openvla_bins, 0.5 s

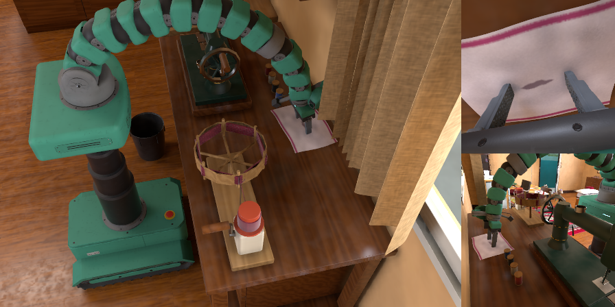R 258 -110 1518, 19 57 80, -33 -73 60, 72. Camera 1118, -1 -64 -77

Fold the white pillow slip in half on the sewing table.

98 134 124 123 118 137 167
